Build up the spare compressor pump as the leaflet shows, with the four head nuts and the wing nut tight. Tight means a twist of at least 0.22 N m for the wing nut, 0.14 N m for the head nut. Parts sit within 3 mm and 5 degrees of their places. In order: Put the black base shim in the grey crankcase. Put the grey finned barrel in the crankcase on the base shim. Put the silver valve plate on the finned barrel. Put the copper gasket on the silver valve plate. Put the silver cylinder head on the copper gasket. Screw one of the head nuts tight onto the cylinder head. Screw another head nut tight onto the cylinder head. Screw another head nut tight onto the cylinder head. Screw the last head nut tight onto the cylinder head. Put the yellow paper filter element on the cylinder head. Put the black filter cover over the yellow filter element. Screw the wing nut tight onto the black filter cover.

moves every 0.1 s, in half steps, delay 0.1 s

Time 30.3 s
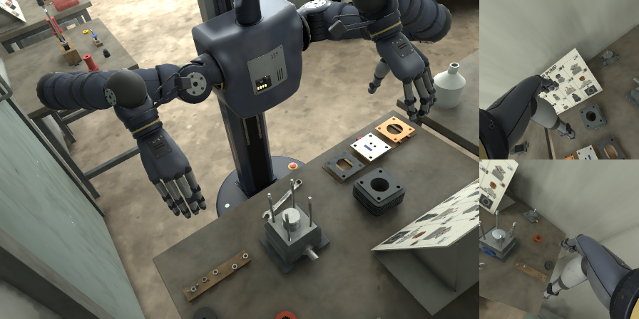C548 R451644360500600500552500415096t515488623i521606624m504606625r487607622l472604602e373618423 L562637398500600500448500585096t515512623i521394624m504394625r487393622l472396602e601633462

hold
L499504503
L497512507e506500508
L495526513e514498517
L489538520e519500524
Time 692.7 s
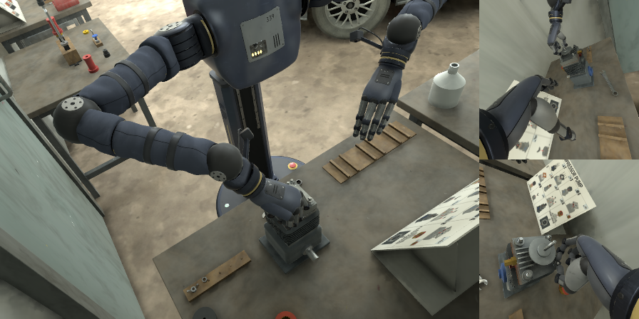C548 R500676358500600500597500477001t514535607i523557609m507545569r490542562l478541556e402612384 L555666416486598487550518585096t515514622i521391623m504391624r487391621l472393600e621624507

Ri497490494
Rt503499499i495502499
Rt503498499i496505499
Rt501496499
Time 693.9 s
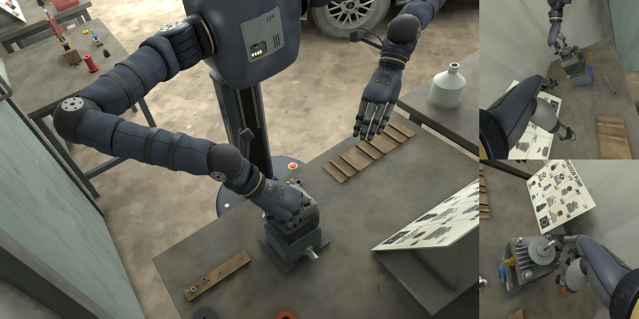C548 R500676358500600500597500476000t511536606i527555607m507545569r490542562l478541556e402612385 L555666416486598487550518585096t515514622i521391623m504391624r487391621l472393600e621624507

hold
hold
Rt508509494
Rt509509494i496491494
Rt509510494
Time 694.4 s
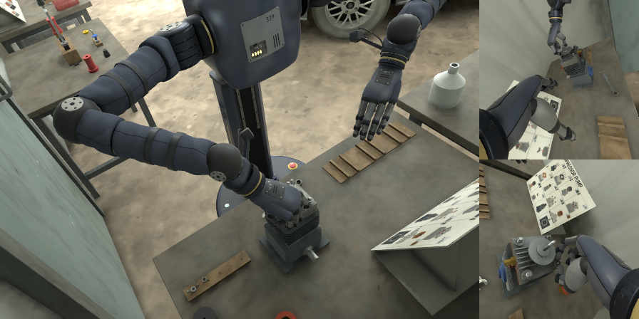C548 R500676358500600500597500477000t512536607i525556609m507545569r490542562l478541556e402612385 L555666416486598487550518585096t515514622i521391623m504391624r487391621l472393600e621624507

Rt510510494
hold
Rt508512493
Rt505499499i497501499
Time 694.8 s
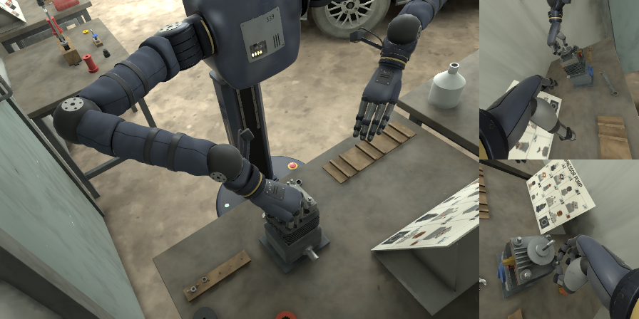C548 R500676357500600500597500477002t515534608i521557609m507545569r490542562l478541556e402612384 L555666416486598487550518585096t515514622i521391623m504391624r487391621l472393600e621624507

Rt506498498i497504499
Rt505498499i498505500
R500498500t499498499i501504500
Rt494499500i506501500
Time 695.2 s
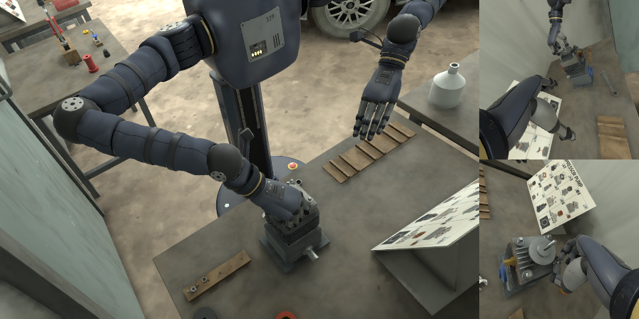C548 R500676358500600500597500477005t521532606i518561608m507545569r490542562l478541556e402612384 L555666416486598487550518585096t515514622i521391623m504391624r487391621l472393600e621624507

Rt490501500i509498500
Rt490502500i509497500
Rt495503500i504495499
Rt501507499i498492498
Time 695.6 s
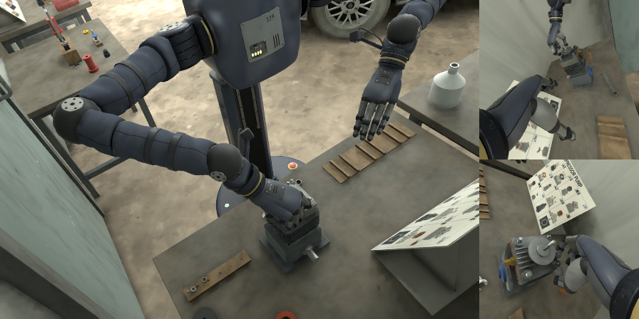C548 R500676358500600500597500476005t511532606i527560608m507545569r490542562l478541556e402612385 L555666416486598487550518585096t515514622i521391623m504391624r487391621l472393600e621624507

Rt506511497i494489496
Rt507511496i494490495
Rt508508497i495492496
Rt508508496i495492495
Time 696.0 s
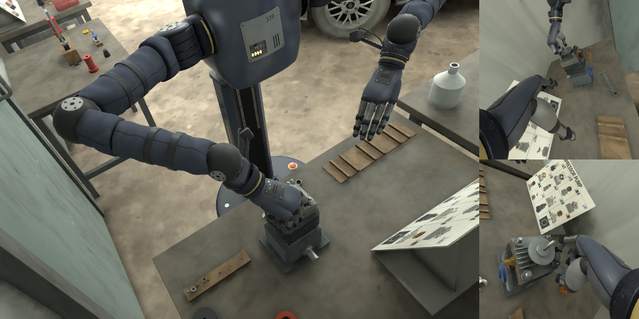C548 R500676358500600500597500476000t511536607i527555608m507545569r490542562l478541556e402612385 L555666416486598487550518585096t515514622i521391623m504391624r487391621l472393600e621624507

hold
Rt508509495
Rt508509494i495491494
Rt509509494
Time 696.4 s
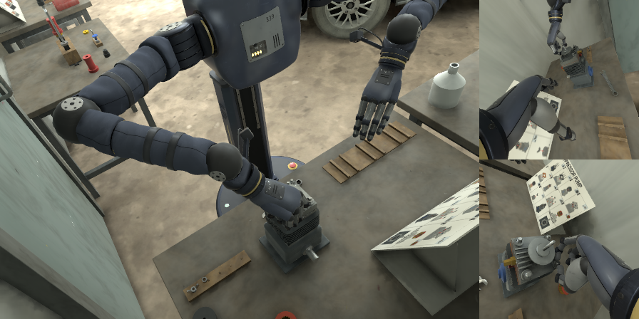C548 R500676358500600500597500477000t512536607i526556609m507545569r490542562l478541556e402612385 L555666416486598487550518585096t515514622i521391623m504391624r487391621l472393600e621624507

Rt509510494
Rt509511494i499490494
hold
Rt504499499i500502499
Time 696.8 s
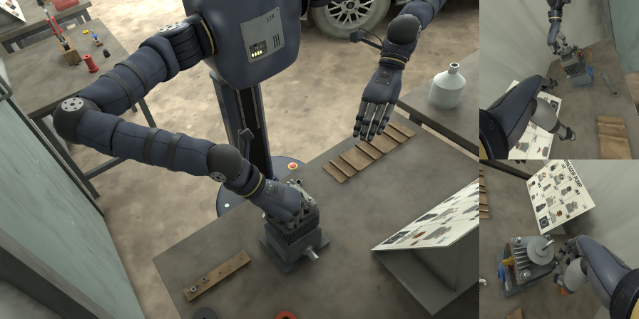C548 R500676357500600500597500477002t515534607i520557609m507545569r490542562l478541556e402612384 L555666416486598487550518585096t515514622i521391623m504391624r487391621l472393600e621624507

Rt504497499i500505499
Rt502498499i501505499
Rt497499500i504503500
R500498500t493500500i507499500
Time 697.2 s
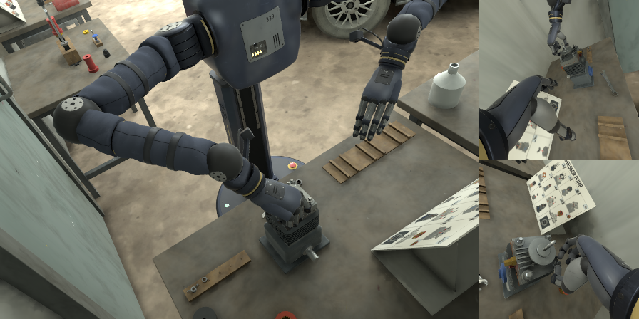C548 R500676358500600500597500477006t518532606i521562608m507545569r490542562l478541556e402612384 L555666416486598487550518585096t515514622i521391623m504391624r487391621l472393600e621624507

Rt491501500i507497500
Rt494502500i504496500
Rt499505500i499494499
Rt505510498i495490497
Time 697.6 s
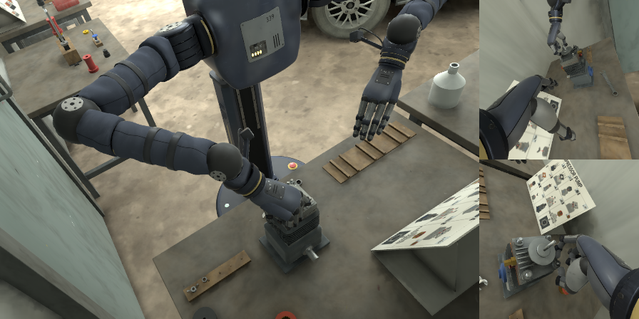C548 R500676358500600500597500476003t509533606i529559608m507545569r490542562l478541556e402612385 L555666416486598487550518585096t515514622i521391623m504391624r487391621l472393600e621624507

Rt508512496i494489495
Rt508508497
R500500500l501500500
hold
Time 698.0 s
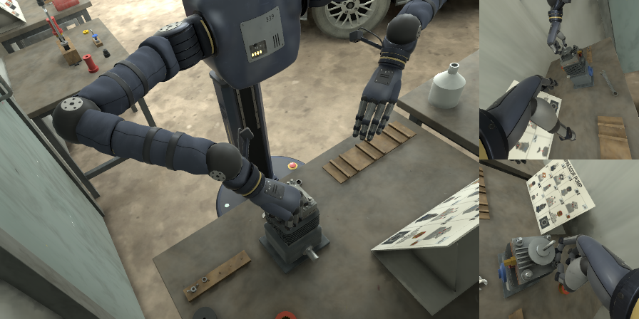C548 R500676358500600500597500476000t514538606i526552607m507545569r490542562l478541557e401612385 L555666416486598487550518585096t515514622i521391623m504391624r487391621l472393600e621624507

Ri496494496
Rt504506497
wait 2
Rt504506496
hold
Rt498496500i500504501
Rt496495501i502507501
Rt495495501i502507501
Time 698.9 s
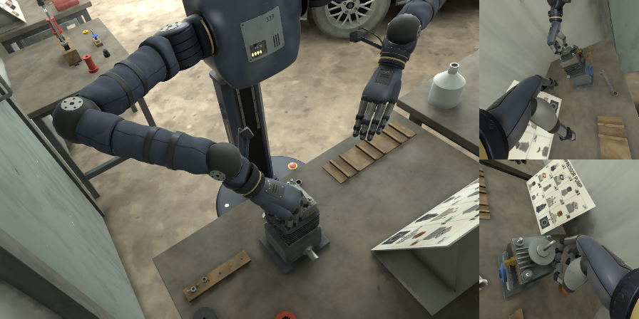C548 R500676358500600500597500476000t515537605i525554608m507545569r490542562l478541557e401612385 L555666416486598487550518585096t515514622i521391623m504391624r487391621l472393600e621624507

Ri502504500
Rt497499500i502501500
Rt497500500i502499500
hold
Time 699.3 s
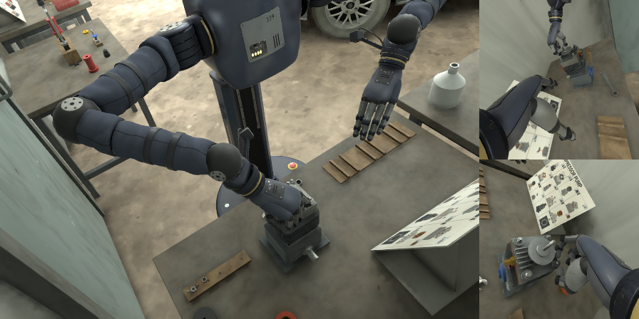C548 R500676358500600500597500476004t510533606i528560608m507545569r490542562l478541557e402612385 L555666416486598487550518585096t515514622i521391623m504391624r487391621l472393600e621624507

Rt500503499i499497499
Rt504507498i496492497
Rt507511497i494489496
Rt508508498i494491496
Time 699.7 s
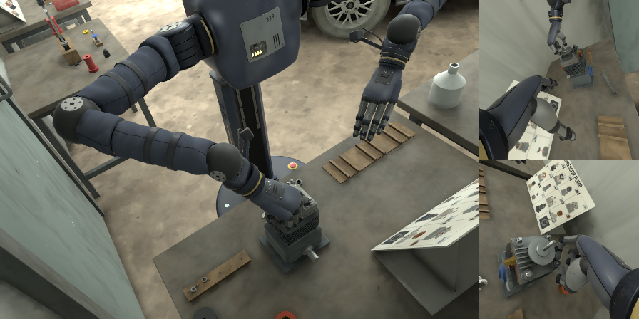C548 R500676358500600500597500476000t511538605i526554606m507545569r490542562l478541557e402612385 L555666416486598487550518585096t515514622i521391623m504391624r487391621l472393600e621624507

Ri496494497
hold
Ri499494497
Ri497494496
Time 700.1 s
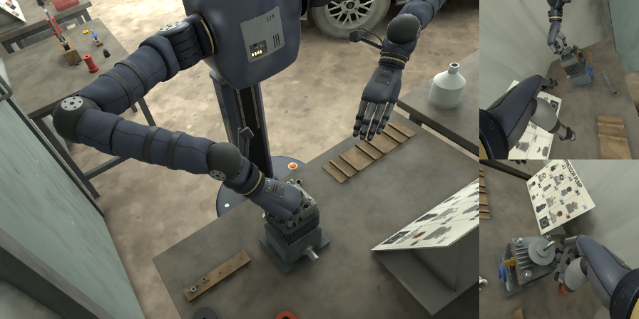C548 R500676358500600500597500476000t514538606i525553608m507545569r490541562l478541557e401611385 L555666416486598487550518585096t515514622i521391623m504391624r487391621l472393600e621624507

Rt504506497i497494496
hold
hold
hold
Rt502508496i497493495
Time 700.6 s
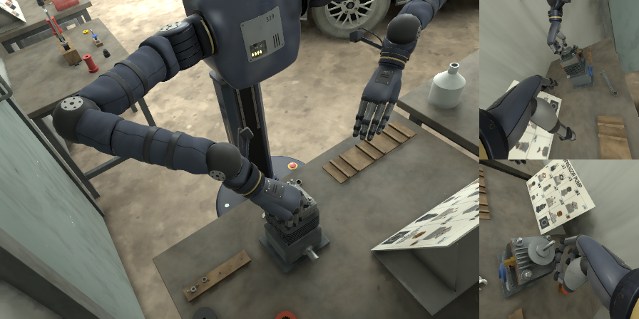C548 R500676358501600500597500476000t515538606i525554608m507545569r490541562l478541557e401611385 L555666416486598487550518585096t515514622i521391623m504391624r487391621l472393600e621624507

Rt499503498i499497498
Rt496497500i502504500
Rt495495500i504506501
Rt497495500i502507501
Rt502496500i498505500
Rt506497500i494503500
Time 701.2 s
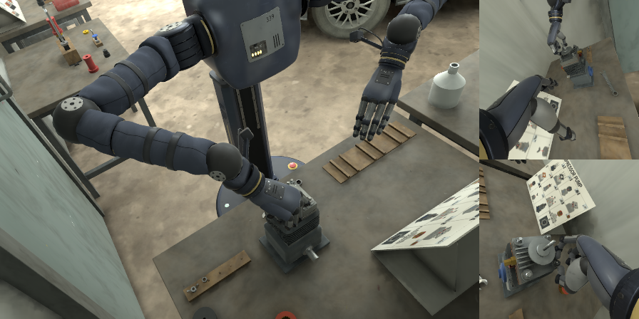C548 R500676358500600500597500476002t511534606i528559608m507545569r490542562l478541557e401612385 L555666416486598487550518585096t515514622i521391623m504391624r487391621l472393600e621624507

Rt507498500i494502500
Rt499500500i501500500
Rt499499500i499501500m500499503r500500502l500500501
Rt501498501i496502500m500499505r500498503l500500502
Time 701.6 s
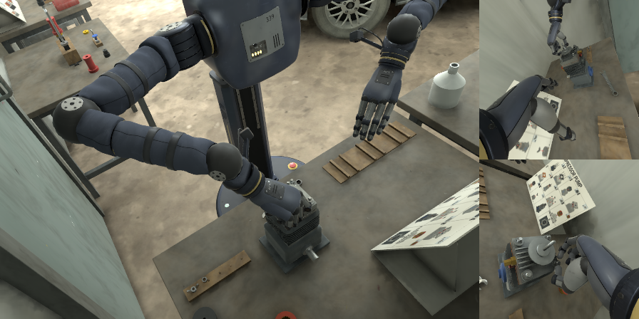C548 R500676358500600500597500476007t517532606i522562608m507545569r490542562l478541557e402612385 L555666416486598487550518585096t515514622i521391623m504391624r487391621l472393600e621624507

Rr500499503
R500492500t502497501i497503500l500499501
R500482500t500498500i498502500l501499501
R498474497500496500500
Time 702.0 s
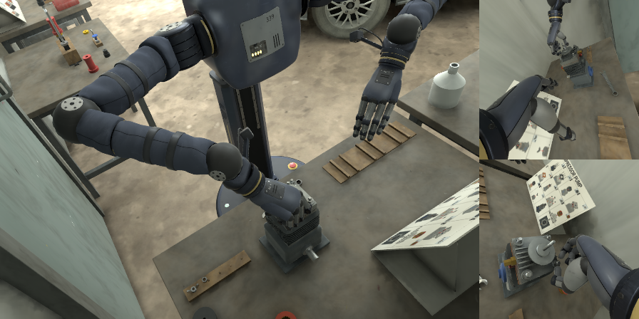C548 R500675358500600500597500476009t517530607i518564608m507544574r490540565l478540559e401611385 L555666416486598487550518585096t515514622i521391623m504391624r487391621l472393600e621624507

R492470491500492500500
R477476482500484500500
R463488472500474500500
R456498468501468502500
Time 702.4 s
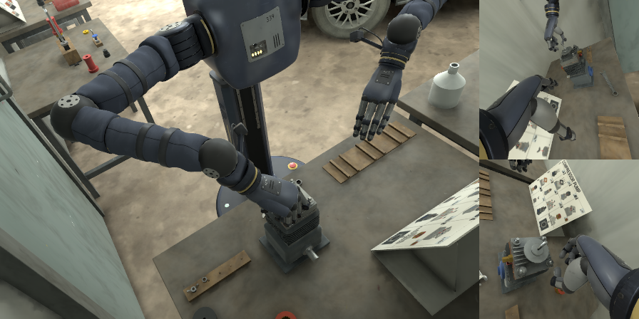C548 R498670356500600500599500483011t517528606i517566608m507544574r490541566l479540559e400611386 L555666416486598487550518585096t515514622i521391623m504391624r487391621l472393600e621624507

R457502469501466502500
R460508477500464500500
R460516484500464500500e500506500
R460518489500464500500
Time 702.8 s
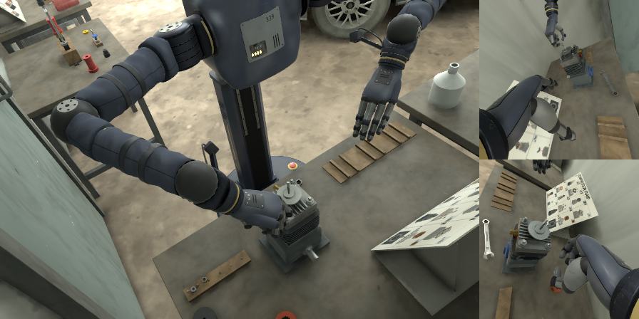C548 R488670349500600500600500508011t517528606i517566608m507544574r490541566l479540559e398614386 L555666416486598487550518585096t515514622i521391623m504391624r487391621l472393600e621624507

R462514490499464498500
R461516493500464500500
R459518494498464501500
R459518494498466501500
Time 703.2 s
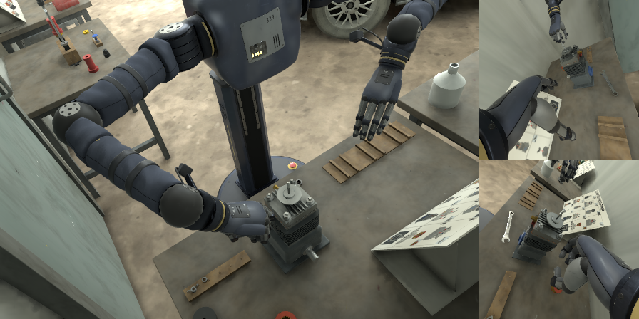C548 R480674347501600500594499535011t517528606i517566608m507544574r490541566l479540559e399616386 L555666416486598487550518585096t515514622i521391623m504391624r487391621l472393600e621624507

R461518493501466502500
R462516495501464502500
R462518495500464500500
R462516495500466500500e514498493
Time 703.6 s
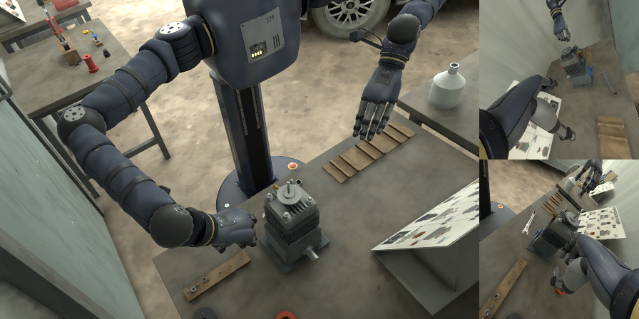C548 R471678346500600500581500558011t517528606i517566608m507544574r490541566l479540559e400618385 L555666416486598487550518585096t515514622i521391623m504391624r487391621l472393600e621624507

R462516495501466502500
R461514493500464500500
R460518491500464500500
R461528496501466502500
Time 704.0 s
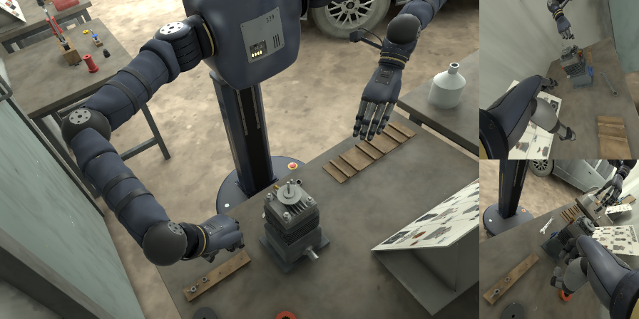C548 R463681345501600500563499578011t517528606i517566608m507544574r490541566l479540559e403618383 L555666416486598487550518585096t515514622i521391623m504391624r487391621l472393600e621624507

R465540502501466502500
R466552504501464502500
R468560503503464501500
R469564504504466499500
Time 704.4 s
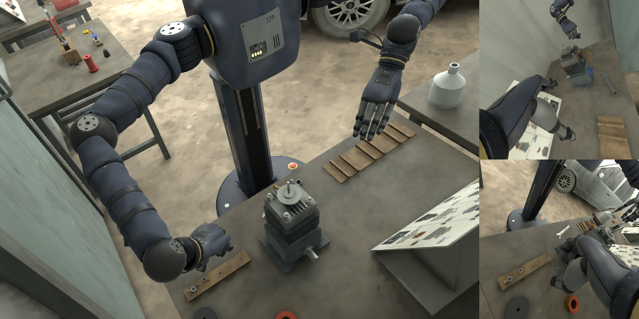C548 R454689344500600501540499592011t517528606i517566608m507544574r490541566l479540559e406622382 L555666416486598487550518585096t515514622i521391623m504391624r487391621l472393600e621624507

R467566506504466499500e523520491
R467564508502466499500
R469564512502468499500
R475560510502472499500
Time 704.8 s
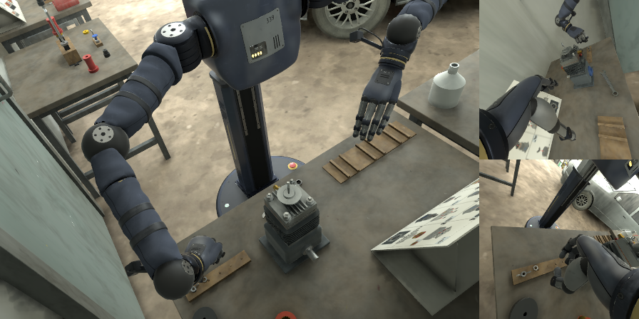C548 R447704346501600504515496599011t517528606i517566608m507544574r490541566l479540559e411627380 L555666416486598487550518585096t515514622i521391623m504391624r487391621l472393600e621624507

R483554504500480500500
R491542501500488500500
R497530499501492502500
R499516498
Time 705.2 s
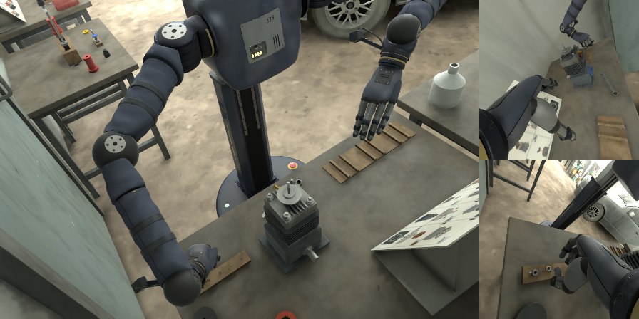C548 R443716347500600505499495600011t517528606i517566608m507544574r490541566l479540559e414633379 L555666416486598487550518585096t515514622i521391623m504391624r487391621l472393600e621624507

R500506500
hold
hold
hold
hold
